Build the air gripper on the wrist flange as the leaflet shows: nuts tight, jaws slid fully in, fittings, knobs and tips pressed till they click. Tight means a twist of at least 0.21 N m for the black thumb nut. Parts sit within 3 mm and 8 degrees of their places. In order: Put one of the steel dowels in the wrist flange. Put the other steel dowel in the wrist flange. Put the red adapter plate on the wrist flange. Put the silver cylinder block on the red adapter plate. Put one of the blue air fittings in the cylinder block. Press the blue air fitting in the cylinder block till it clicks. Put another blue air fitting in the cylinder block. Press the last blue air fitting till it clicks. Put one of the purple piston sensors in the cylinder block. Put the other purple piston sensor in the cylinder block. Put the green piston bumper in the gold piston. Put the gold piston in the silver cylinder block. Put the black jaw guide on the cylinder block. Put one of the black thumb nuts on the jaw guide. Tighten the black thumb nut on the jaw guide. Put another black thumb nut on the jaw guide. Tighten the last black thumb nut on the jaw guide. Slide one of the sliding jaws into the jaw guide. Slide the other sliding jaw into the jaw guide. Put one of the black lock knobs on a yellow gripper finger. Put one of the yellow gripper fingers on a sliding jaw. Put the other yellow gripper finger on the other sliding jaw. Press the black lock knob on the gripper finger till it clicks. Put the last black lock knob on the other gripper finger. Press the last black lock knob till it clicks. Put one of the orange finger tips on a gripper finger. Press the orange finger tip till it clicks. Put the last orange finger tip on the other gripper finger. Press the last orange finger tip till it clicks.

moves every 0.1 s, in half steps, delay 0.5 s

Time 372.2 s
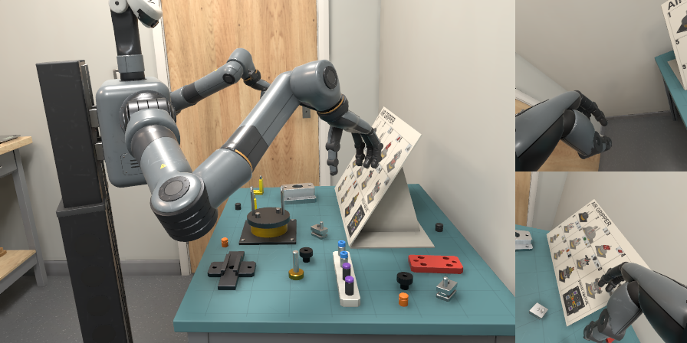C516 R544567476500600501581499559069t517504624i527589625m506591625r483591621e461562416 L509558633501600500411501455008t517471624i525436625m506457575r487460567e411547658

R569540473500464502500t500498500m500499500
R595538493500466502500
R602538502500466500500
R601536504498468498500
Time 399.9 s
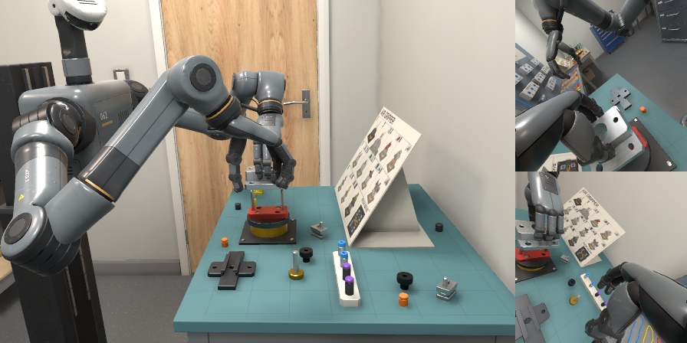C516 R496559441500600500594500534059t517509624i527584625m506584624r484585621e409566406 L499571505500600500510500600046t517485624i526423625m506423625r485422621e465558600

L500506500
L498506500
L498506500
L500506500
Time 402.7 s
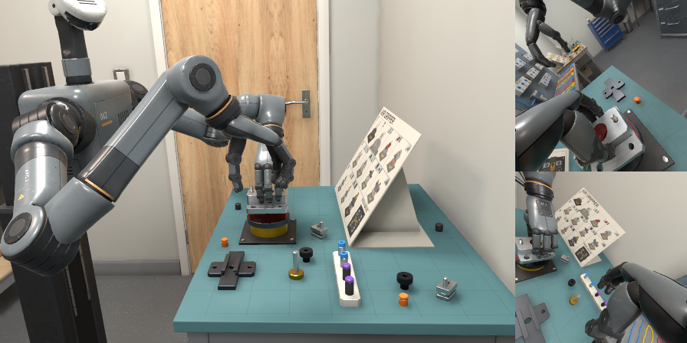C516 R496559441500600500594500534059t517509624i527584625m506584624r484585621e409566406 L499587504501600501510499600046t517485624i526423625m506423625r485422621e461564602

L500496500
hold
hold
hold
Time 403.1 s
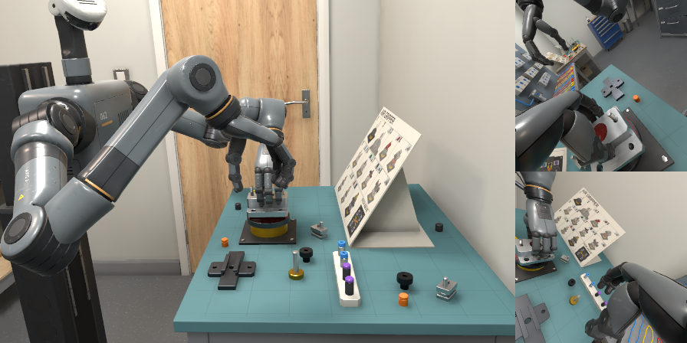C516 R496559441500600500594500534059t517509624i527584625m506584624r484585621e409566406 L499589504501600501510499600046t517485624i526423625m506423625r485422621e461565602

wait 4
L500500500t502475495i499514498m500508498r500503500
Lt500493500i500504500m500502500r500501500
Lt500501500i500499500m500499500r500499500
Lt500501500i500499500m500499500r500499500
Lt500501500i500498500m500498500r500498500
Lt500501500i500498500m500498500r500497500
Lt500506500i501494500m500494500r499494500
hold
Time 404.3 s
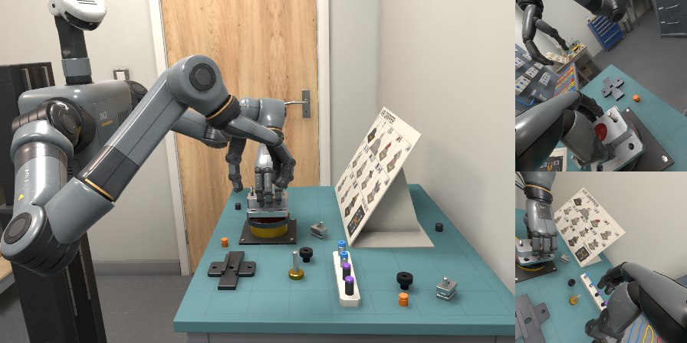C516 R496559441500600500594500534059t517509624i527584625m506584624r484585621e409566406 L499589504501600501510499600049t517487624i526422625m506421625r485421621e461565602

Lt500503500i500497500m500497500r500497500
Lt500499500
hold
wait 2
Rt500497500i501504501m500494498r500498500
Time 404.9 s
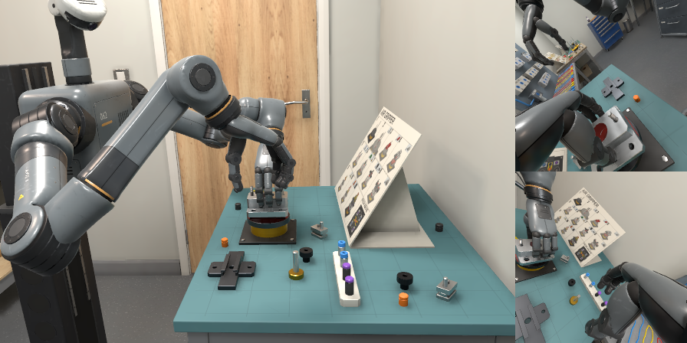C516 R496559441500600500594500534059t517509624i527584625m506584624r484585621e409566406 L499589504501600501510499600061t517493624i527416625m506416625r484416621e461565602

Rt500490500i501511501m500476488r501483494
Rt500483500i502516500m500465470r503465479
Rt500482498i502515498m500469457r503461457
Rm500484466r501474457
Ri500504499r500491472
Ri500502500m500499494
Rr500500495
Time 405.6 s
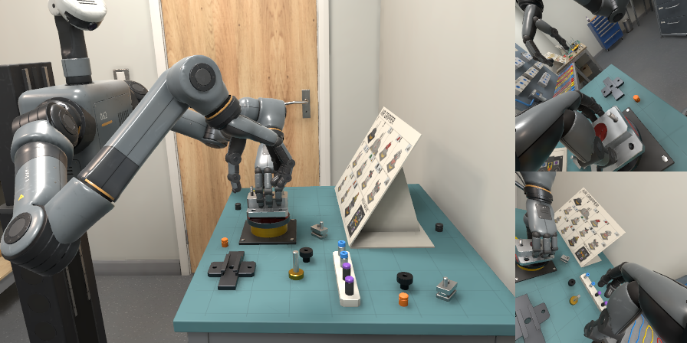C516 R496559441500600500594500534062t517499624i528596626m506560610r486565613e409566406 L499589504501600501510499600059t517492624i527416625m506415625r484415621e461565602

Rt500499500r500500496
hold
hold
hold
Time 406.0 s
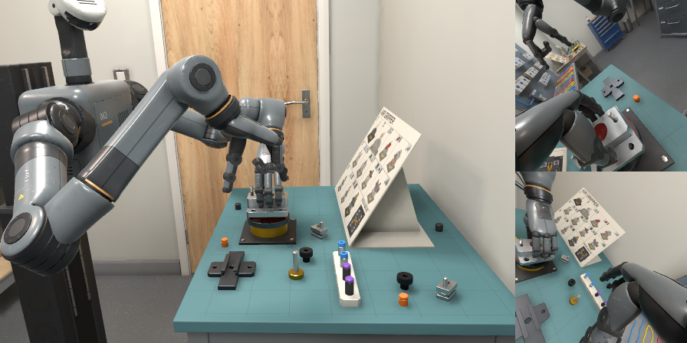C516 R496559441500600500594500534070t517488622i529606624m506544576r487540571e409566406 L499589504501600501510499600059t517492624i527416625m506415625r484415621e461565602

R513508507500504500500t500503501i500496501 L500484500
R528518514500508500500t500508502i499491501 L500466502
R544528523500514500500t500511501i499489500 L502444509500494500500
R556536528500520500500t500510501i499491499 L502428519500486500500
R567542534498526500500t500511500i499491499 L506420542500478500500
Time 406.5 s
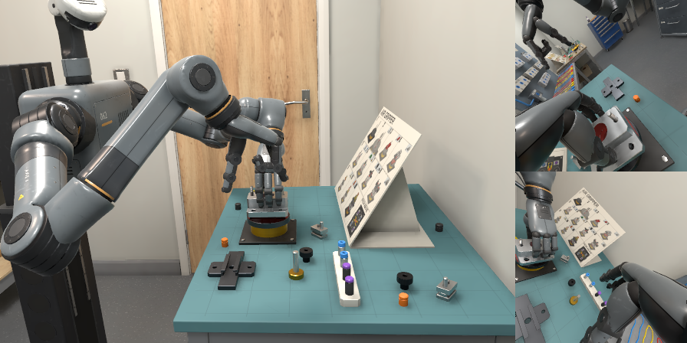C516 R496559441500600500594500534071t517487622i529604624m506544575r487540567e409566406 L499589504501600501510499600059t517492624i527416625m506415625r484415621e461565602

R574546537498532500500t500512500i499489500 L507424565500472502500
R574546537500536498500t500511500i499487500 L510436584500466502500
R572546537500538498500t500511500i499488500 L512452594500464502500
R570546537500538498500t500510500i499488500 L512464594500464502500
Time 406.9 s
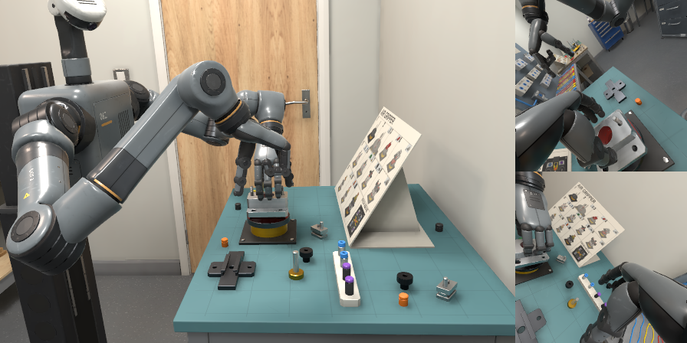C516 R503563444500600500596500527055t517497624i528593625m506544575r487540567e414566408 L499580505501600501507499600059t517492624i527416625m506415625r484415621e462561603

R572546537498536498500t500509500i500495500 L512468592500462500500
R574548535498534498500t500507500i500496500 L512472590500462500500
R571550535500532498500t500499500i500497500 L511474590500464502500
R548556526500528498500t500507498i499488497m500500498r500501498 L511474590502464502500
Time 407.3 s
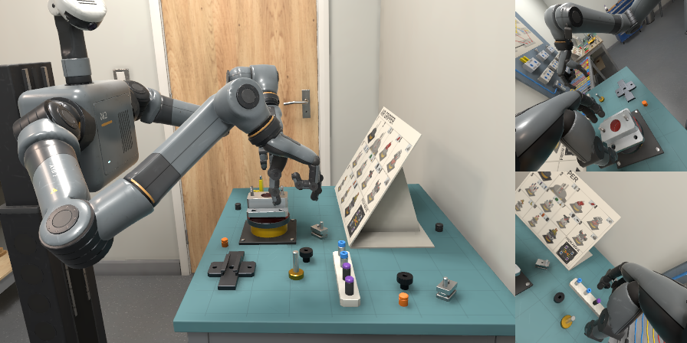C516 R518573451499600500600501504035t517510624i526579625m506544575r487540567e426567414 L501565520501600501484499599059t517492624i527416625m506415625r484415621e458556615

R524558513498520498500t500503500i500499500m500500499r500501500 L511474590502462500500
R507554504498512498500t500507499i499495499 L511472590500462500500
R500540500t501514497i499490497m500500497r500500498 L510470592500464500500
R498524500500502498500t500500501i501504501m500500501r500500501 L513474598502464500500
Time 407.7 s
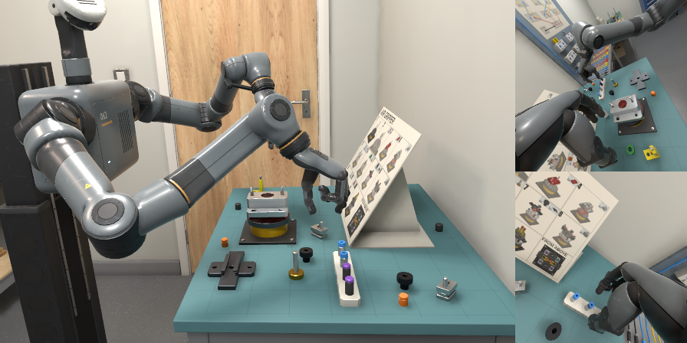C516 R533583459499600500598501478021t517520624i526571625m506544575r487540567e438568426 L503558540500600500457500590059t517492624i527416625m506415625r484415621e448554628

Rt500496501 L512482602502464500500
L512504594500470500500
L509526579500476500500
L507542548502482502500
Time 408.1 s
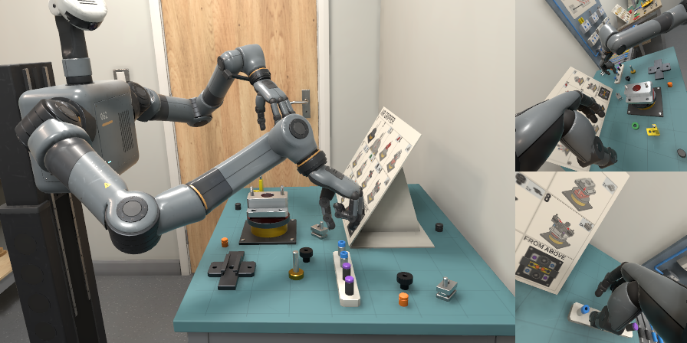C516 R538595462499600499594501466012t517525623i525564624m506544574r487541566e438572430 L506553560500600499434500575059t517492624i527416625m506415625r484415621e438550637

L504546521502488500500
L501532504500494500500
R500500498 L500512500500498500500
hold
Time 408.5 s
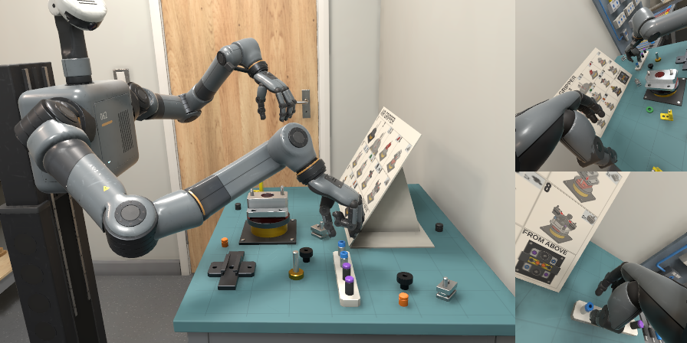C516 R538597462500600500594500465015t517524623i525569625m506544575r487541567e438572430 L508551580500600499418500557059t517492624i527416625m506415625r484415621e427550643

hold
R499514504500498500500
R496526507
R497530505
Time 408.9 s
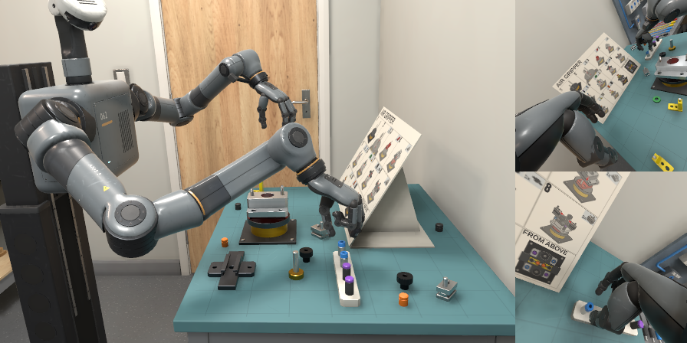C516 R538597462500600500594500465016t517524623i526569625m506544575r487541567e438572430 L509559585499600499414500551059t517492624i527416625m506415625r484415621e424552644

R500524502
R500516500
hold
hold
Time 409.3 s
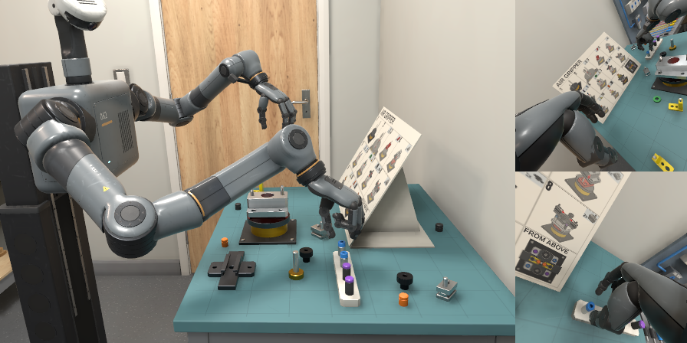C516 R538600462500600500594500466016t517524623i526569625m506544575r487541567e437573430 L509559585499600499414500551059t517492624i527416625m506415625r484415621e424552644

hold
Rt500505500i500494500
hold
Rt500505500i500494500
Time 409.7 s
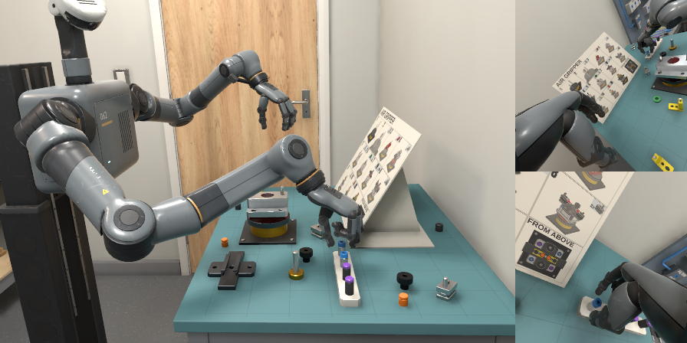C516 R538603463500600500594500466016t517524623i526569625m506544575r487541567e436575430 L509559585499600499414500551059t517492624i527416625m506415625r484415621e424552644

Rt500504500i500494500
Rt500503500i500494500
Rt500503500i500494499
Rt500499500i500498499
Rt500507498i499492497m500500499r500500499
Rt502516495i499485494m500500497r500500497
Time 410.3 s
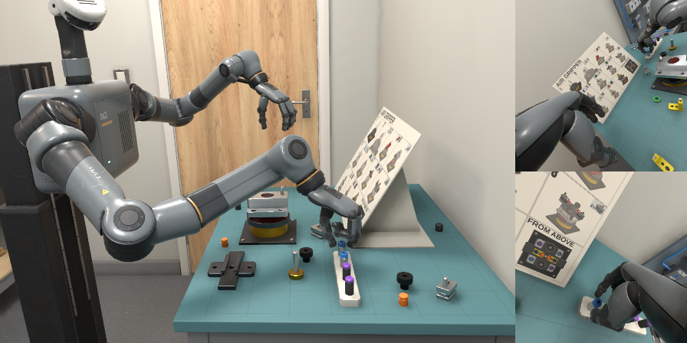C516 R538603463500600500594500466008t517529623i525563625m506544575r487541567e436575430 L509559585499600499414500551059t517492624i527416625m506415625r484415621e424552644

Rt502521493i498480492
Rm500500497r500500497
Rt505519494m500500497r500500497
Rt506513496i499488495m500500497r500500497 L498500500
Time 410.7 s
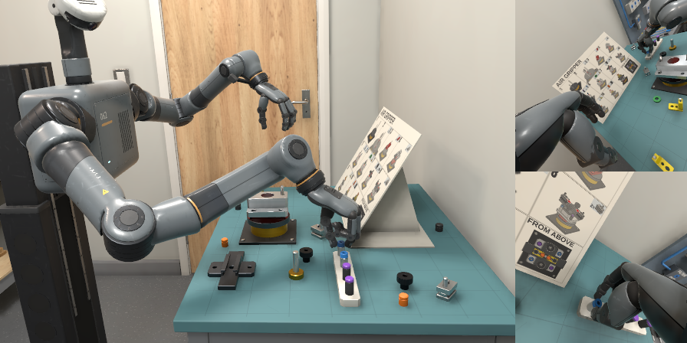C516 R538603463500600500594500466005t517530624i525559625m506544575r487541567e436575430 L509559585499600499414500551059t517492624i527416625m506415625r484415621e424552644

Rt506508498i499493497m500500497r500500497
Rm500500497r500500497
Rt505508498m500500497
R500498502i499491497m500500497r500501497
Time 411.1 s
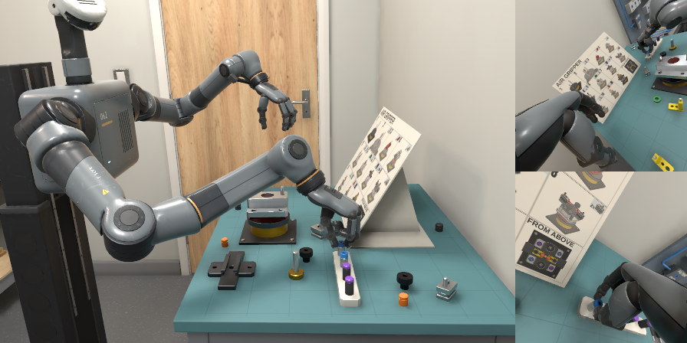C516 R538603463500600500594500466000t513533623i524556624m506544571r487541564e436575430 L509559585499600499414500551059t517492624i527416625m506415625r484415621e424552644

R502496502
R502492502t502508498m500501498
R500488500502500500500m500501498r500501499
R498486500
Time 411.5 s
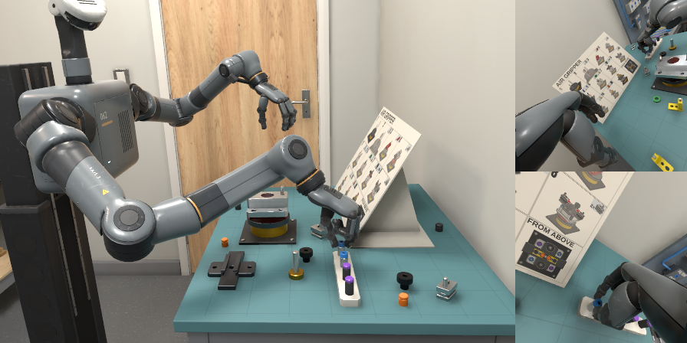C516 R538603463500600500594500466002t516532623i524558625m506544568r487541560e436575430 L509559585499600499414500551059t517492624i527416625m506415625r484415621e424552644

R498484498
R500482500
R500474500
R500464502
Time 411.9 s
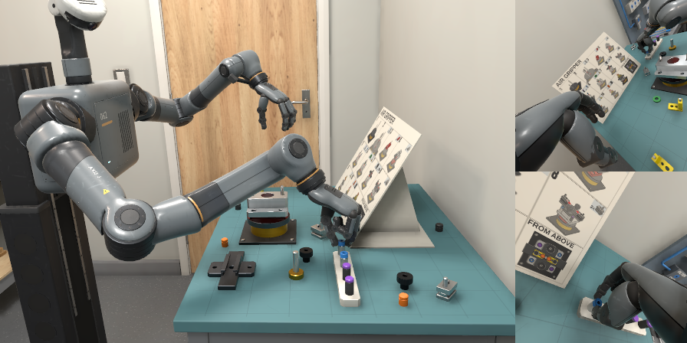C516 R538602463500600500594500466002t517532623i524558625m506544565r487542557e437574430 L509559585499600499414500551059t517492624i527416625m506415625r484415621e424552644

R495448505
R485432513
R471426531500502500500
R455430550t503509497i499490496
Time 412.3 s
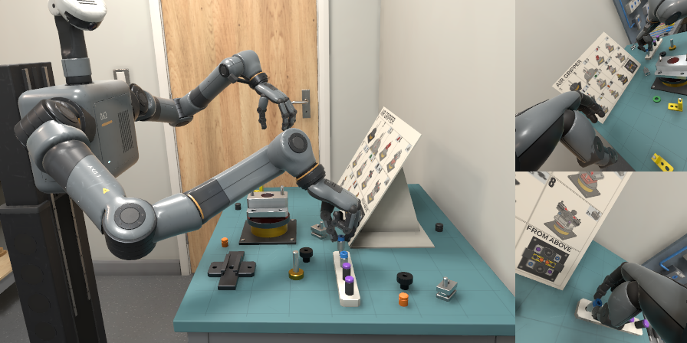C516 R538599463500600501594500466003t516532623i524558625m506545564r486543557e437573430 L509559585499600499414500551059t517492624i527416625m506415625r484415621e424552644

R442440566500504500500t504512497i499488496
R434452574t504514496i499486495e514498519
R431464580500504502500t504516495i499484493
R429470582500504502500t504517494i498482492
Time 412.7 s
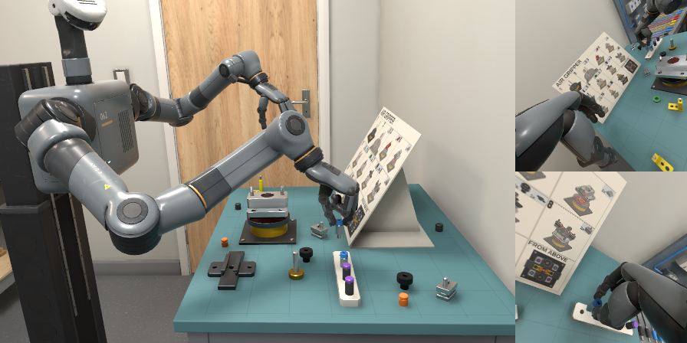C516 R536586465500600501594500466003t516532623i524558625m506545564r486543557e440570431 L509559585499600499414500551059t517492624i527416625m506415625r484415621e424552644

R429470582500504502500t504519493i498480491e523494529
R430468584500504500500t505519493i498481491e535436489
R430472584e542386464
R429478580500504500500e542370474
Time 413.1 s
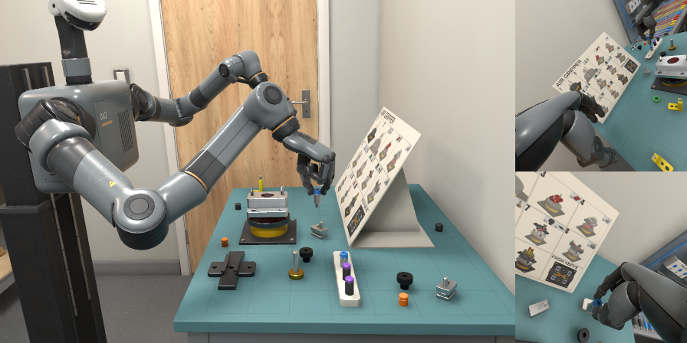C516 R524574479501600501593499464002t516533623i524557625m506545564r486543557e443570435 L509559585499600499414500551059t517492624i527416625m506415625r484415621e424552644

R432496574500504502500
R439520569500504502500
R454540556e519464518
R473552533e509472506
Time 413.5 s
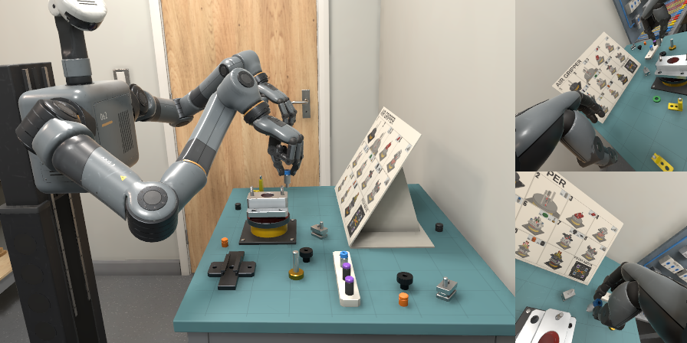C516 R509568497501600501592499461001t515533623i524557625m506545564r486543557e449559434 L509559585499600499414500551059t517492624i527416625m506415625r484415621e424552644

R489552512e503472496
R498542502502502500500e500470490
R500526500e500476492
R500512500t507519493
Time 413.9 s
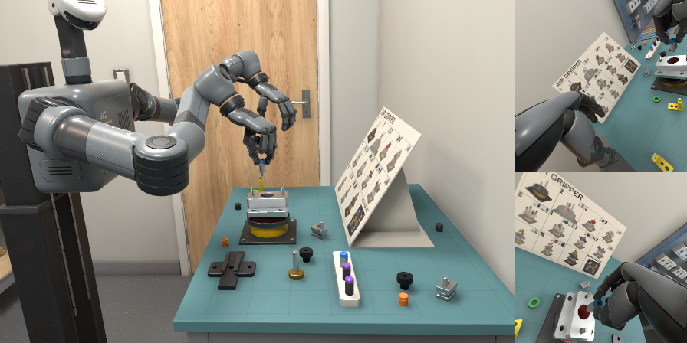C516 R495569512501600500591499459001t515533623i524557625m506545564r486543557e455543436 L509559585499600499414500551059t517492624i527416625m506415625r484415621e423552644

Rt507513496i499487494
Rt506507498i499492497
hold
R498504500
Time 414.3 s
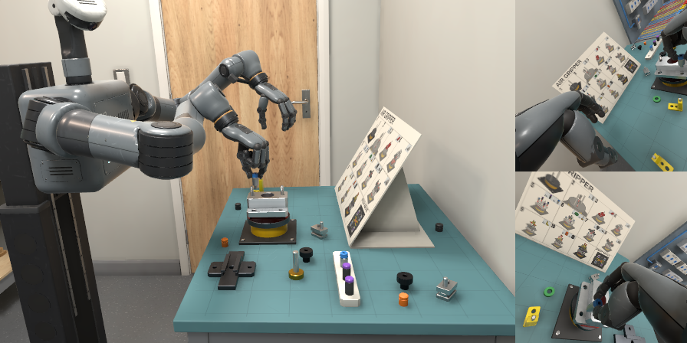C516 R492579515500600501591500458001t515533623i524557625m506545564r486543557e456537435 L509559585499600500414500551059t517492624i527416625m506415625r484415621e424552644

R498512502498500498500e502494502
R497518504496500497500e505486507 L500500500
R497518504496500497500e505486507
R500512502e503488505
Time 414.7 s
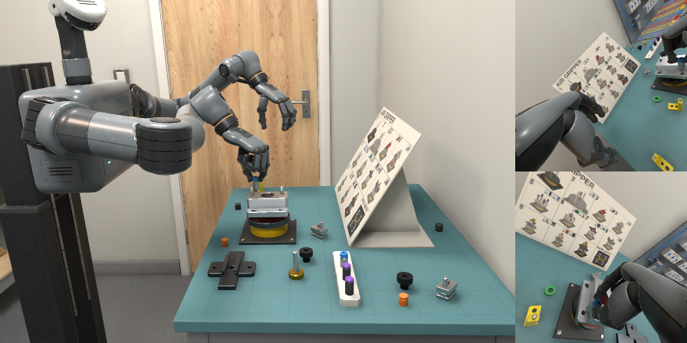C516 R492580515500600501591500458003t518532623i524558625m506545564r486543557e456537435 L509559585499600499414500551059t517492624i527416625m506415625r484415621e424552644

R500506500
Rt501508498
hold
hold
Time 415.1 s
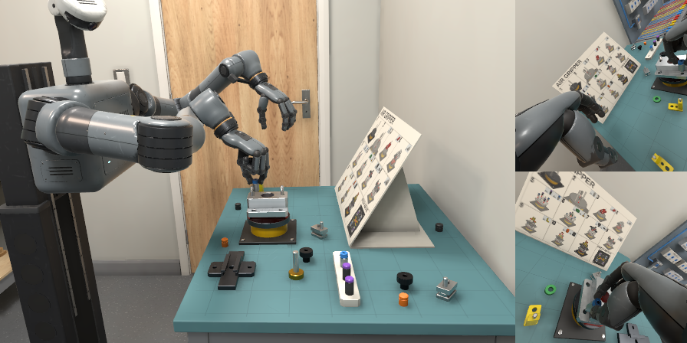C516 R492583515501600499591498458003t519532623i524558625m506545564r486543557e456535436 L509559585499600499414500551059t517492624i527416625m506415625r484415621e424552644

R498498502498500500500e503488505
R496498501496500499500e505480507
Re503486505
R498500500498498500500
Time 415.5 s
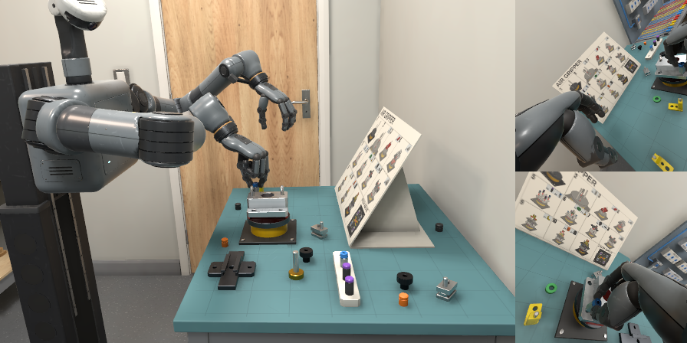C516 R492584515502600499591498458003t518532623i524558625m506545564r486543557e456534436 L509559585499600499414500551059t517492624i527416625m506415625r484415621e424552644

hold
R500500500
hold
hold
